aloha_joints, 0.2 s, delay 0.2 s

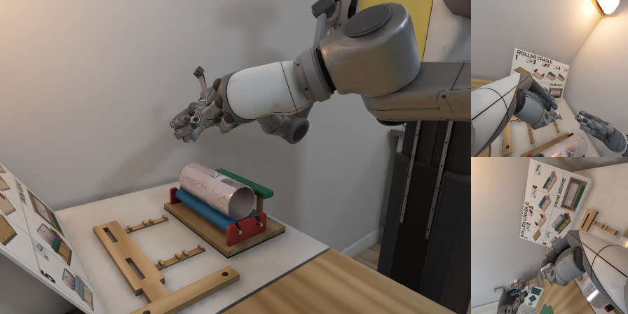R joints 11 20 -25 121 56 -47 98, 559 9 249, -3 99 16, 81 11 -57, 4, tips 17 40 134, 26 60 135, 7 59 135, -11 46 60. L joints 19 68 -48 136 8 -34 130, 531 149 281, 17 -86 -48, -97 -23 7, 2, tips 17 -40 134, 26 -58 136, 6 -59 135, -11 -47 60. Torso joints 820. Base. Camera 633 617 351, -25 -93 -28, -97 26 1
[0.332, 1.179, -0.833, 2.371, 0.132, -0.597, 2.275, 0.02, 0.017, -0.040, 0.134, 0.026, -0.058, 0.136, 0.006, -0.059, 0.135, -0.011, -0.047, 0.060, 0.193, 0.343, -0.434, 2.111, 0.972, -0.826, 1.717, 0.04, 0.017, 0.040, 0.134, 0.026, 0.060, 0.135, 0.007, 0.059, 0.135, -0.011, 0.046, 0.060, 0.820, 0.000, 0.000, 0.000]

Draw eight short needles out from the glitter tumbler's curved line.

[0.176, 1.111, -0.680, 2.349, 0.141, -0.551, 2.425, 0.00, 0.018, -0.049, 0.131, 0.024, -0.052, 0.133, 0.006, -0.053, 0.133, -0.011, -0.047, 0.060, 0.278, 0.348, -0.466, 2.020, 1.148, -0.801, 1.613, 0.00, 0.013, 0.048, 0.132, 0.025, 0.058, 0.135, 0.006, 0.053, 0.132, -0.011, 0.046, 0.060, 0.820, 0.000, 0.000, 0.000]
